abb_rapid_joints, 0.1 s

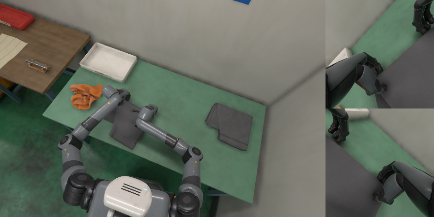R joints 54 20 -62 88 27 -90 83, 598 40 35, -12 3 -99, 97 -22 -12, 41, tips 17 18 124, 26 75 124, 6 75 124, -15 75 121. L joints 39 45 -35 86 53 -67 8, 670 234 33, -11 6 -99, -90 42 12, 40, tips 16 -19 124, 26 -75 125, 6 -76 125, -15 -76 121. Torso joints 610. Base. Camera 108 -56 1162, 44 1 -90, 17 -98 8
T_ROB_R: MoveAbsJ [54.2,19.5,-62.2,88.0,26.8,-89.8,82.7], vmax, fine, tool0;
T_ROB_R: g_MoveTo 40.6;
T_ROB_R: Set_thumb [16.6,18.2,123.6];
T_ROB_R: Set_index [26.1,75.1,124.5];
T_ROB_R: Set_middle [5.6,75.3,124.4];
T_ROB_R: Set_ring [-15.1,75.4,120.9];
T_ROB_L: MoveAbsJ [39.4,44.7,-35.2,85.9,53.4,-66.6,8.2], vmax, fine, tool0;
T_ROB_L: g_MoveTo 40.4;
T_ROB_L: Set_thumb [16.3,-18.5,124.0];
T_ROB_L: Set_index [26.1,-75.1,124.8];
T_ROB_L: Set_middle [5.6,-75.8,124.7];
T_ROB_L: Set_ring [-15.1,-75.6,121.1];
Set_torso [609.6];
Set_base [0.0,0.0,0.0];

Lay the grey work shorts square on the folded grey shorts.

T_ROB_R: MoveAbsJ [53.6,19.5,-62.6,87.7,26.3,-89.0,82.9], vmax, fine, tool0;
T_ROB_R: g_MoveTo 40.9;
T_ROB_R: Set_thumb [16.7,18.5,123.6];
T_ROB_R: Set_index [25.8,75.1,124.4];
T_ROB_R: Set_middle [5.6,75.4,124.3];
T_ROB_R: Set_ring [-14.9,75.5,120.9];
T_ROB_L: MoveAbsJ [39.0,44.3,-35.5,85.3,53.0,-65.7,8.0], vmax, fine, tool0;
T_ROB_L: g_MoveTo 40.6;
T_ROB_L: Set_thumb [16.3,-18.3,124.0];
T_ROB_L: Set_index [25.8,-75.0,124.8];
T_ROB_L: Set_middle [5.6,-75.9,124.7];
T_ROB_L: Set_ring [-14.8,-75.3,121.1];
